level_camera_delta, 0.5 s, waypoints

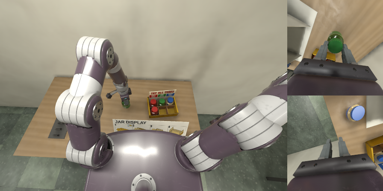R 418 745 187, 0 100 0, -98 0 18, 24. L -124 725 388, -1 100 1, -31 -1 95, 45. Base. Camera 906, 0 86 51, 100 0 0

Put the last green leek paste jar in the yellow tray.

R500500500 L585493480500566500494 B500500500
